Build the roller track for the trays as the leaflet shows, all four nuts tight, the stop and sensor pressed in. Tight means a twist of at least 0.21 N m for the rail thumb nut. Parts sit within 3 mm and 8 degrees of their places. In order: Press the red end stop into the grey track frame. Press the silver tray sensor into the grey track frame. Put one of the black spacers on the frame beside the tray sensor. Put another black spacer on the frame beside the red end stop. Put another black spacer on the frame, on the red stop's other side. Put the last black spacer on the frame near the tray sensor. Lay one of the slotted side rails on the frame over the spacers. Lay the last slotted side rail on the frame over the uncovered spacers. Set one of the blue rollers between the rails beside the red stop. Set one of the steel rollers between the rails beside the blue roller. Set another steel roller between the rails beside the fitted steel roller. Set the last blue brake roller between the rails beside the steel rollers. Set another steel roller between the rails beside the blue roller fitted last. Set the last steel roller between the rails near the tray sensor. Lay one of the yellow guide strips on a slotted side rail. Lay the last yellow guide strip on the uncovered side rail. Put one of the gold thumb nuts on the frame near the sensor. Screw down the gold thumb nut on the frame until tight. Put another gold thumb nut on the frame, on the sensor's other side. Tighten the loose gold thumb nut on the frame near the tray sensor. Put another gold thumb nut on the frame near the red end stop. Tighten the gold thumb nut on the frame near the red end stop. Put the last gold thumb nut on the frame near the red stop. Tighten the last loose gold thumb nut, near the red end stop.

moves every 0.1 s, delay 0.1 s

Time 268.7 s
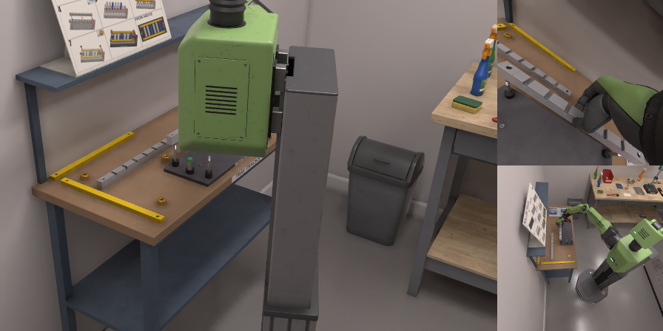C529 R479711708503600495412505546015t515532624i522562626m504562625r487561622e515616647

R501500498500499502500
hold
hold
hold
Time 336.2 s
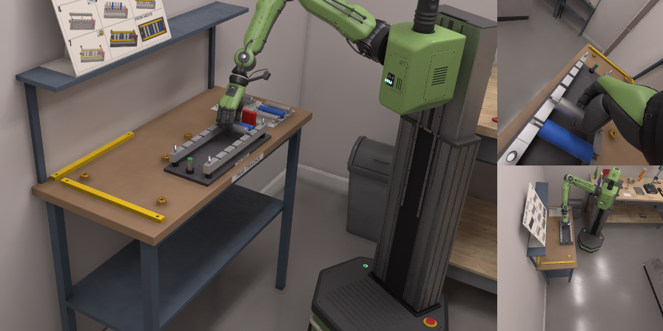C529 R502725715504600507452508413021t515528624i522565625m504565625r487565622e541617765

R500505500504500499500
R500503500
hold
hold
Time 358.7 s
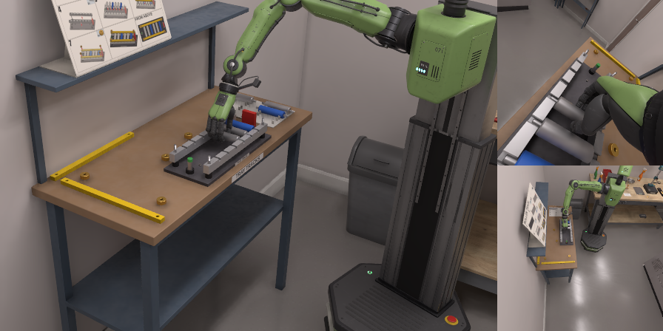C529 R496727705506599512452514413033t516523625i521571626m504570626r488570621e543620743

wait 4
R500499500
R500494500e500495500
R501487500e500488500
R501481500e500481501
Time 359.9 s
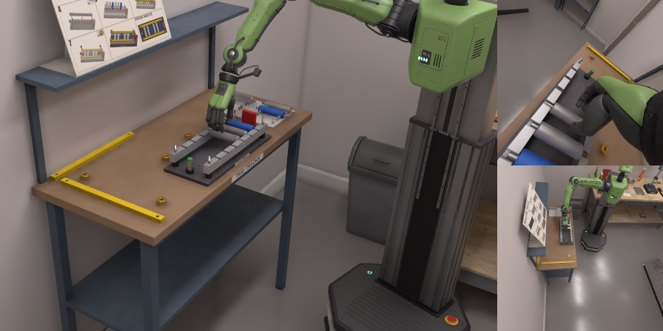C529 R495715704507599511452513413034t515522625i521571626m504571626r488571622e543608744

R502475501e500478501
R502476501e500478500
R502476501e500478500
R502475501e500478500
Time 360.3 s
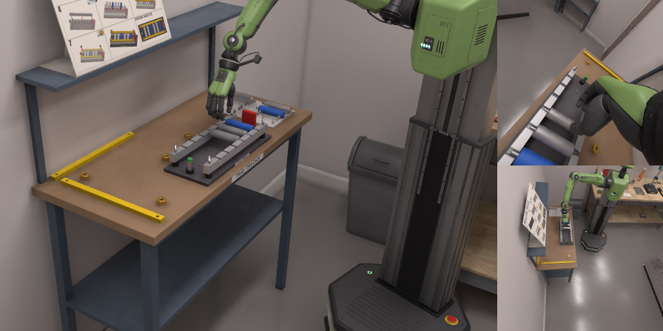C529 R495705704507599511452513413034t515522625i521571626m504571626r488571622e543598744

R501475500e500478500
R501475500e500478500
R502476501e500478500
R502477501e500478500
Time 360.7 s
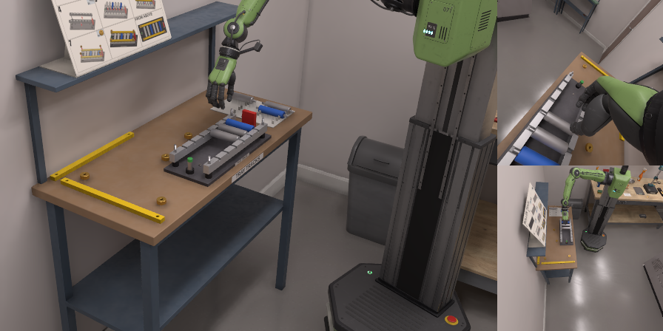C529 R495695704507599511452513413034t515522625i521571626m504571626r488571622e543588744

R502481501e499479499
R501486500e499484498
hold
hold
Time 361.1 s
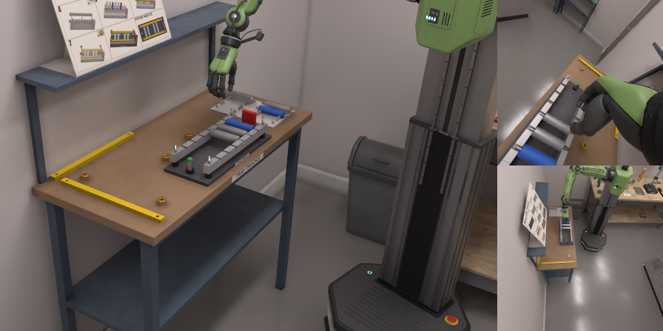C529 R496688705506599513452514414034t515522625i521571626m504571626r488571622e543581743

hold
hold
hold
R506507512499500498500
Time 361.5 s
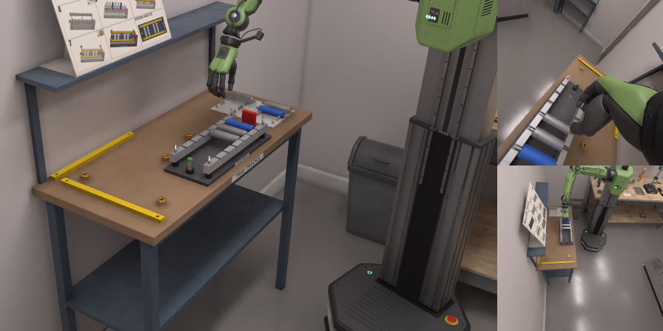C529 R496688705506599513452514413034t515522625i521571626m504571626r488571622e543581743

R511515526499499497500
R515521538498499496500
R517523544497500495500
R519524547497500495500
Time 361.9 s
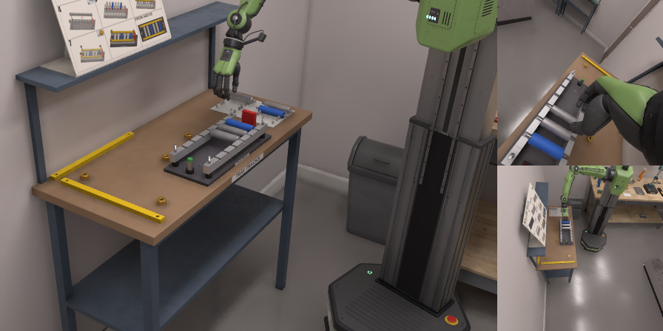C529 R501695716511599510453514413034t515522625i521571626m504571626r488571622e547588755

R520524546498499496500
R520523545498500497500
R521521545497500498500
R522521546497500499500
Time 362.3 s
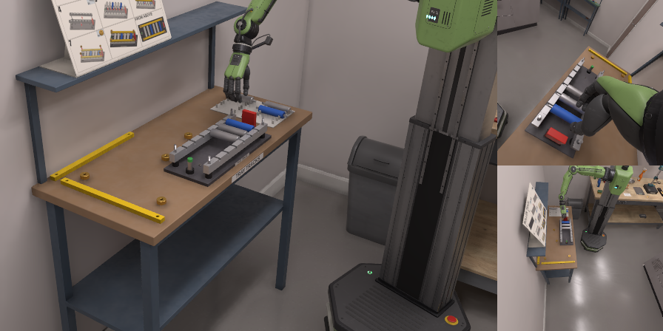C529 R511705735516599505454512412034t515522625i521571626m504571626r488571622e555598768

R523520547497500500500
R524520546497501501500
R525520545498501502500
R526520544498501503500
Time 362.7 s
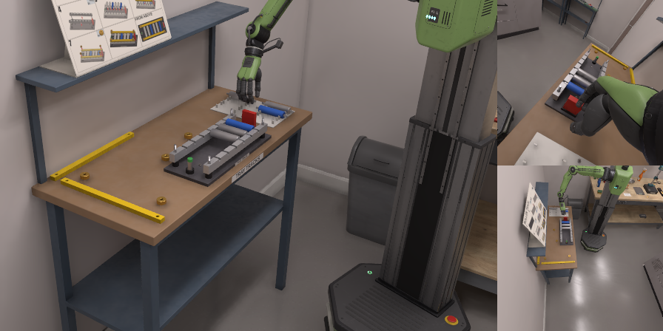C529 R522714755515599500453507412034t515522625i521571626m504571626r488571622e567607780

R526519544499501504500
R524518540499501505500
R521516534500501506500
R515514525501501506500
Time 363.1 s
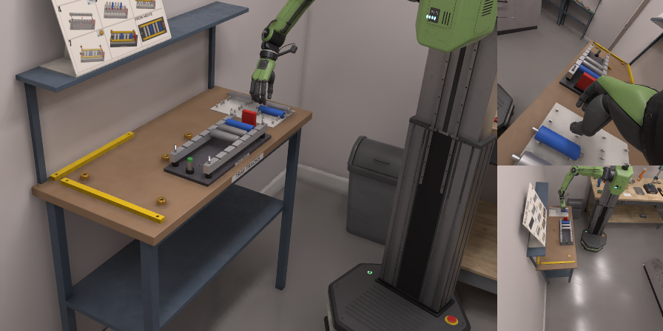C529 R533722772508600498452502412034t515522625i521571626m504571626r488571622e580615787

R510512516501501505500
R506510507501501503500
R503508503501501502500
hold
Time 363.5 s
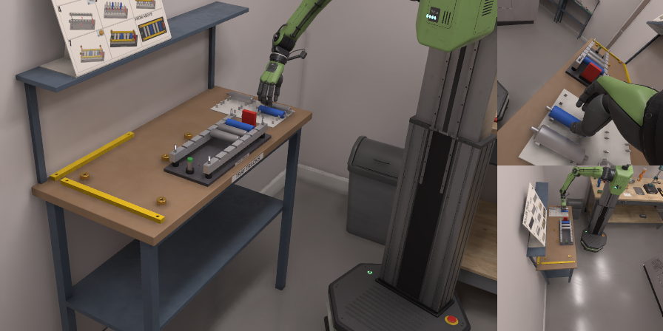C529 R537727778502600500450501413034t515522625i521571626m504571626r488571622e585620789

hold
hold
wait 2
R499500500500500501500
hold
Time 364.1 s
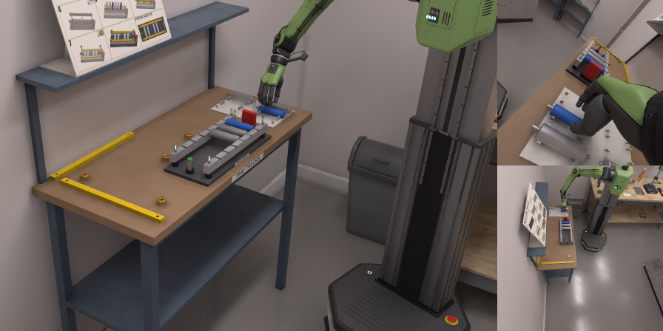C529 R537727778501600500450500413034t515522625i521571626m504571626r488571622e585620789

R499500499500500501500
R500500499
hold
hold
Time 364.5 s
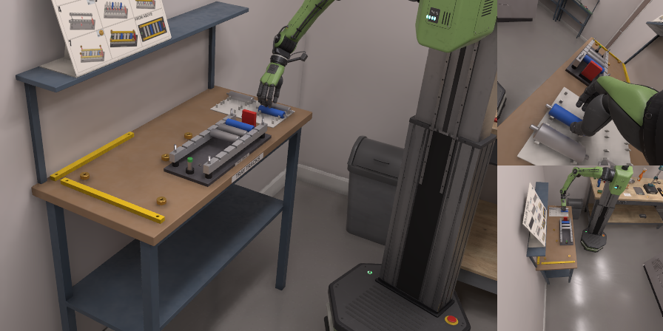C529 R537727778500600500450500413034t515522625i521571626m504571626r488571622e585620789

R500500500
R500505500e501506500
R500513500e501513500
R500519500e500520500
R500520500e500520500
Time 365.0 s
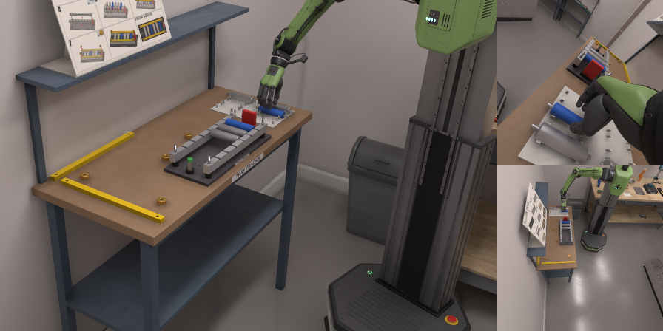C529 R537731778500600500450500413034t515522625i521571626m504571626r488571622e585625789

R500515500e500515500
hold
hold
Rt499500500
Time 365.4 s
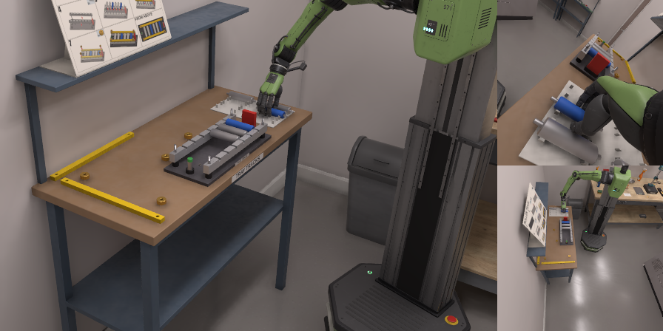C529 R537736778500600500450500413033t516522625i521571626m504571626r488571622e585629789

hold
hold
Rt500506500i500494500m500494500r500495500
hold
Rt500506500i500493500m500494500r500495500
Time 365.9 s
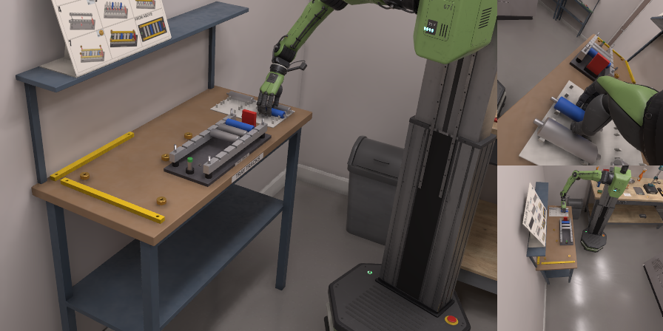C529 R537736778500600500450500413027t515525625i521568626m504568626r488569622e585629789

Rt500501500m500498500r500495500
Rt501507498i500495498m500497498r500493500
Rt501515496i500493497m500496498r500498499
Rt502520494i499491497m500495498r500497499
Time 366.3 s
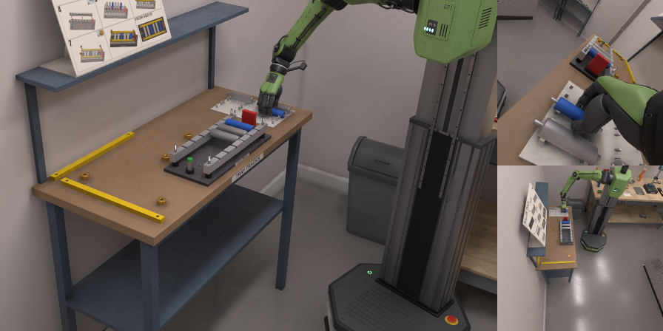C529 R537736778500600500450500413024t515526625i521565625m504565625r487564623e585629789

Rr500496499
Rr500497499
R500500500i500490497r501496499
hold
R500498500499500499500
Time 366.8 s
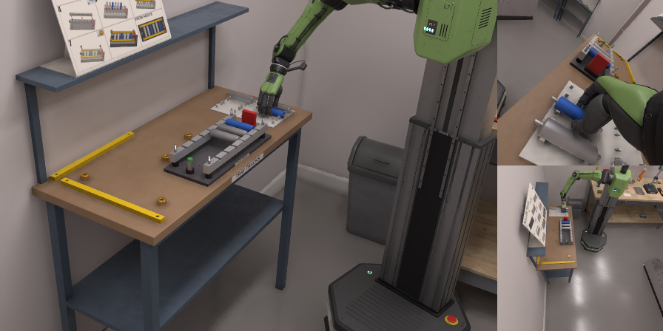C529 R537736778500600500450500413022t515528624i521565625m504565625r487565622e585629789

R499490500497498497500
R497483499495496495500
R491478494494495496500
R483476487494495497500
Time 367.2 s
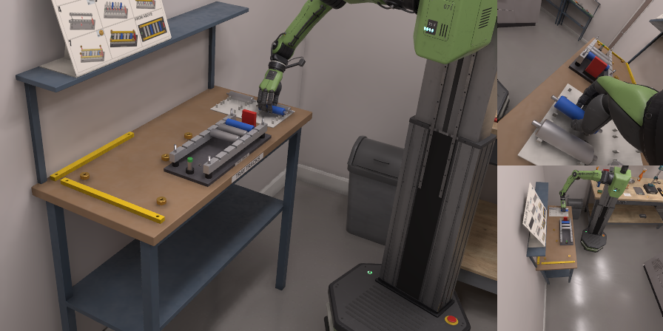C529 R536731778504600495454497411022t516528624i521565625m504565625r488564622e582626788

R473477478497497497500
R467480470501500498500t499518495
R465481465502501499500
R466481463502502500500
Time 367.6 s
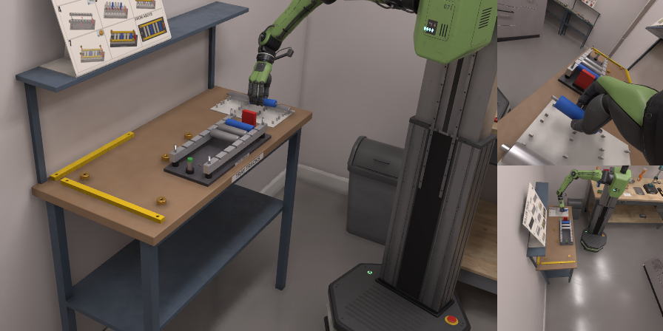C529 R524722768508599492456496410022t516527624i521565625m504565625r488564622e572620783

R468480463502501500500
R470479463502501500500
R472478462502500501500
R474477460
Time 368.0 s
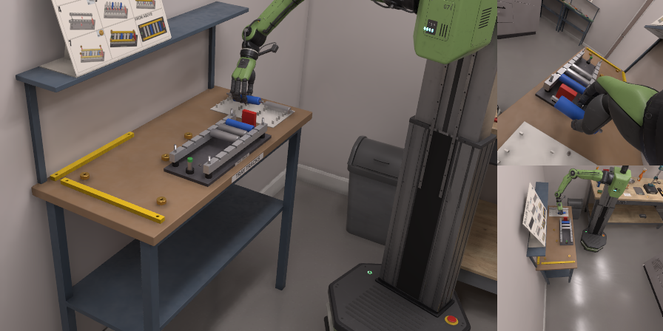C529 R510713753508600495455499411022t516527624i521565625m504565625r488564622e562613776

R478477458501500501500
R480477458
R483476457501500501500
R486476456
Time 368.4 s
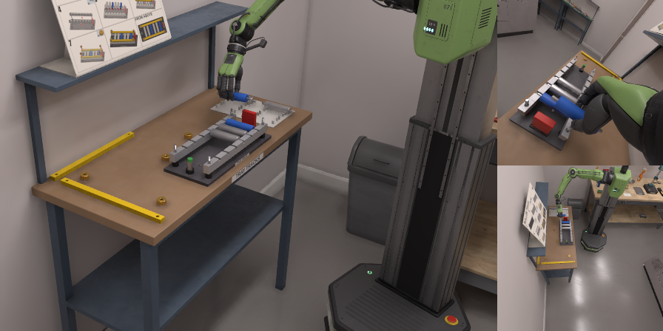C529 R499704736507600497455501411022t516527624i521565625m504565625r488564622e554604767

R489476455501500501500
R490476455501501501500
R492475454501501501500
R494475455501501501500
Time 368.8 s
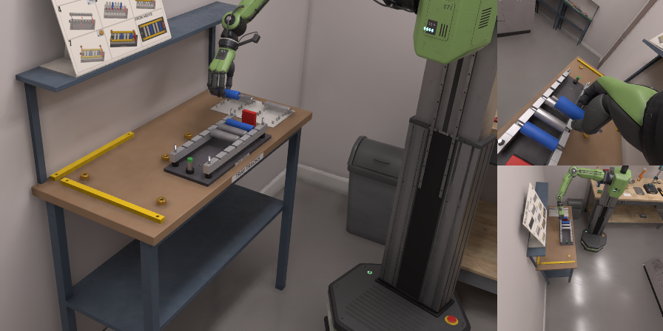C529 R493693717506600499454502411022t516527624i521565625m504565625r488564622e548595756

R496474456501501502500
R497475459
R498479467500501502500
R499485476500501502500
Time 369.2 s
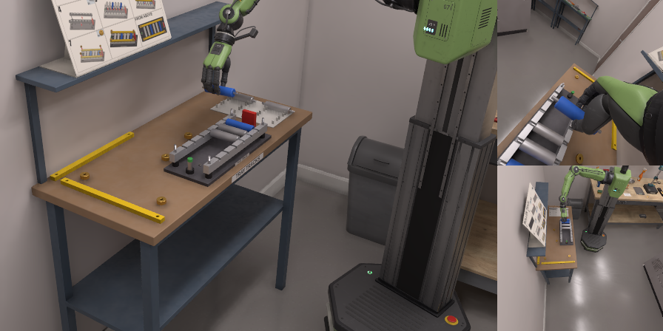C529 R490683699504600501453503412022t515527624i521565625m504565625r488563622e545585746

R500492488
R500497496
hold
hold
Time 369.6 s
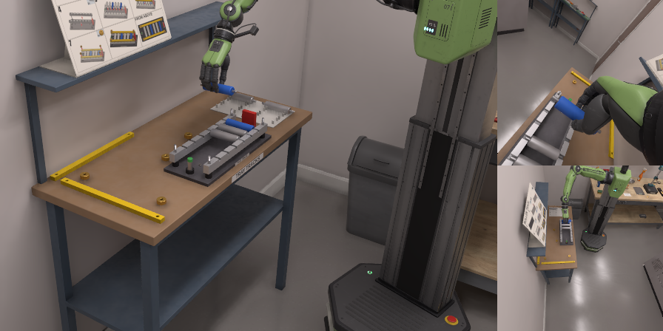C529 R490680694503600501452502412022t515527624i521565625m504565625r488563622e544583743

hold
R500503500e500504500
R500509500e500510500
R500516500e500516500
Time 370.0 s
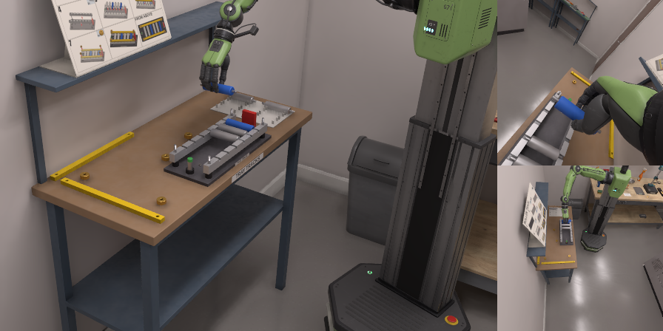C529 R490681694503600501452502412022t515527624i521565625m504565625r488563622e545586744

R500521500e500520499
R499526500e499522498
R499528499e499523497
R500526499e499522498
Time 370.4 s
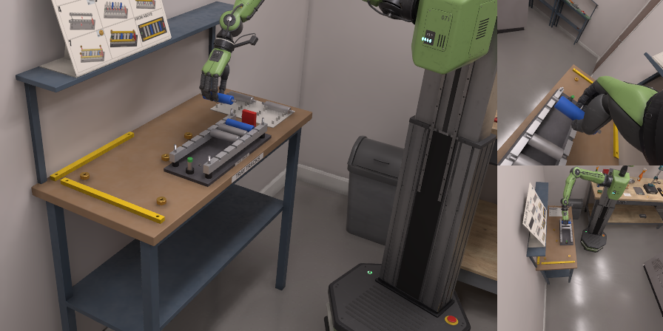C529 R490691694502600502452503412022t515527624i521565625m504565625r488563622e544595743

R500524499e500522499
R499523499499499500500r500496498e500522500
R499524499e500522499
R499523499e500522499
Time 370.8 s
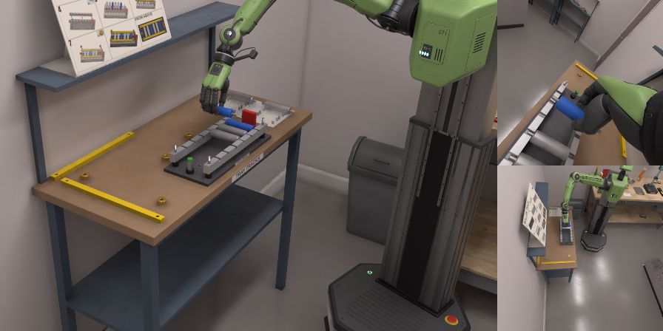C529 R490701694502600502452503412022t515527624i521565625m504565625r488563621e544605743

R499523499m500496499r500498499e500522500
R499523499e500522500
R499523499e500522500
R499523499e500522500
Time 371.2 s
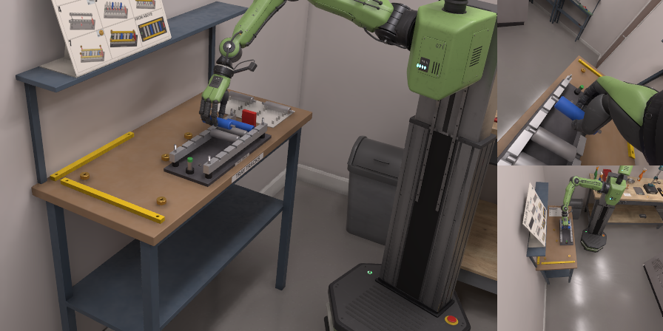C529 R490711694502600502452503412022t514527624i521565625m504565626r488563621e544615743

R499522499e500522500
R499519499e500522501
R500514499e500517501
R500506500e500509500
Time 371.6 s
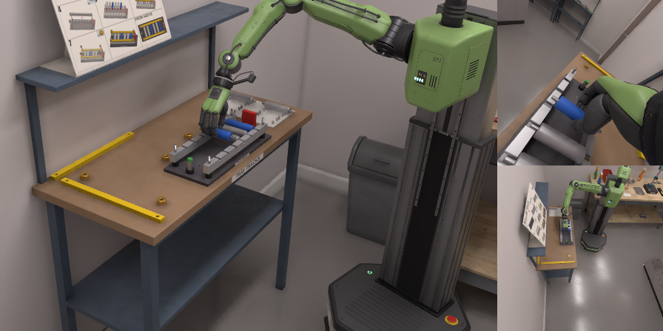C529 R490720694502600501453502412022t514527624i521565625m504565626r488563621e544624744

hold
R501499500
hold
hold
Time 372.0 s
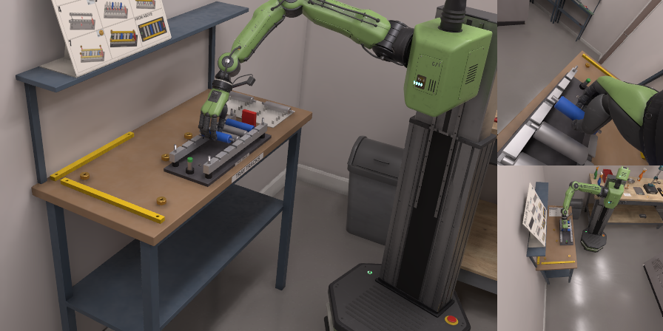C529 R490721694502600501453502412022t514527624i521565625m504565626r488563621e544624744

hold
hold
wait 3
R501503499503498500500
R502506499505496500500
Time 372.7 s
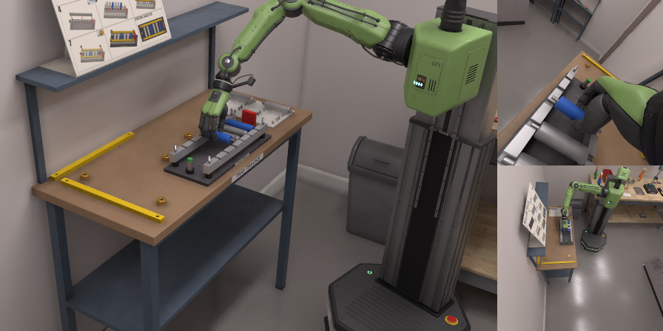C529 R490721694502600501453502412022t514527624i521565625m504565626r488563621e544624743

R501507498506497500500
R500508498505499499500t502518495r500499499
R500508499505500499500
R500507499504501499500
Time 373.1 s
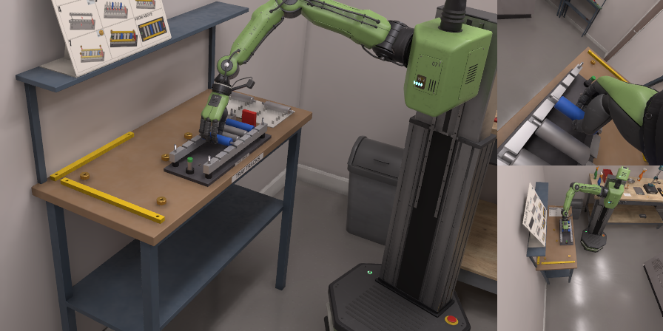C529 R490724694504599510456510411022t515527624i521565625m504565626r487564621e542624736

R500506499503501499500
R500504500502500500500
hold
R500501500r500500501
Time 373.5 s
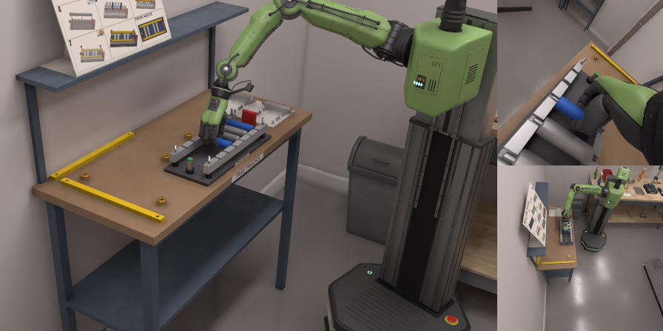C529 R490726694504599514456514411022t515527624i521565625m504565626r487563620e542624734

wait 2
Rt501509498i500495499m500498499
Rt500501500i500500501m500499500r500500499
Rt500499500i500502500m500502500r500501499
Rt500498500i500503500m500503500r500503500
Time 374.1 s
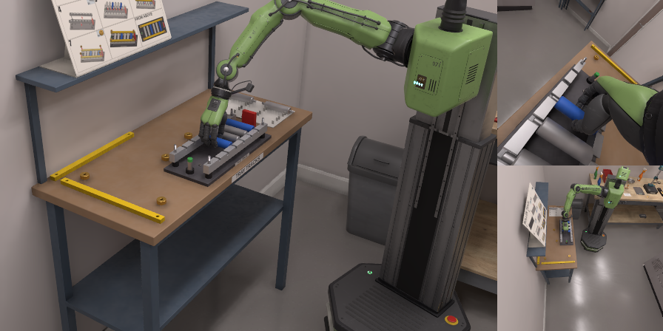C529 R490726694504599514456514412024t515526625i521566626m504565626r487564621e542624733

Rt500497500i500504500m500504500r500505500
Rt500497500i500503500m500504500
Rm500504500r500503500
Rm500502500r500502501
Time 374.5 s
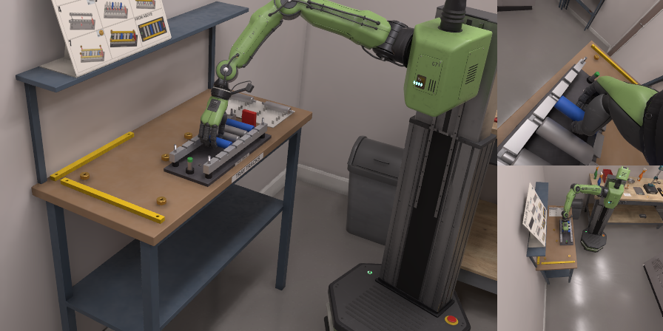C529 R490727694504599514456514412032t515523625i521570626m504570626r487569621e542624734

Ri500501500r500502501
hold
R499494500499498499500r500501500
R499483501497495497500t500501500
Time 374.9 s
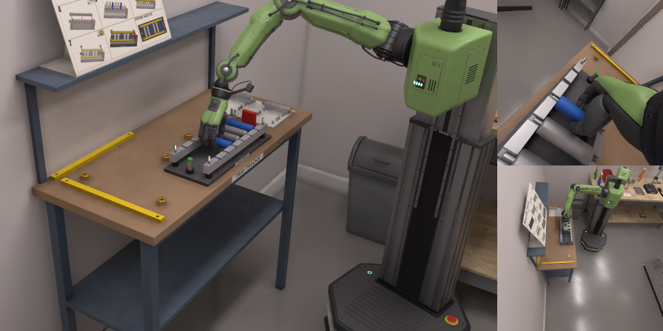C529 R490726694505599513457514411034t515522625i521571626m504571626r487571622e542624734

R495474506494491497500
R489469515492489500500
R485469520492490503500
R487474518494493504500
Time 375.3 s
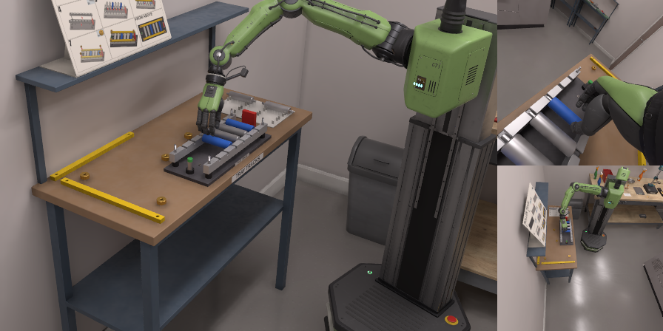C529 R486714699503600503470504405033t515523625i521571626m504571626r487571622e544624743

R492484511496495503500
R497493504
hold
hold
